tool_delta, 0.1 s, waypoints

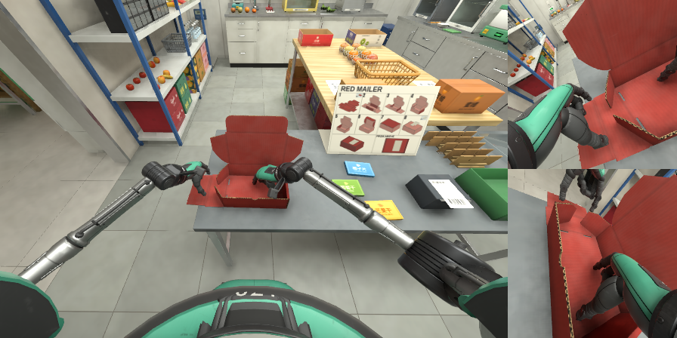R 39 570 372, -1 100 1, -77 -2 64, 64, tips 14 -9 124, 15 97 126, 6 45 63, -11 43 56, -22 42 51. L -187 535 380, 24 97 3, -3 3 -100, 55, tips 17 1 125, 15 -96 125, 6 -43 75, -10 -40 66, -21 -39 59. Base. Head 0 47. Camera 585, 0 77 64, 100 0 0

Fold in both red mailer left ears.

R499495521502500499485t502517503i501487502m500499501r500500500l501499500 L505500522500496501502t498502500i500500500m500500500r500500500l500500500 B500500500 E500499
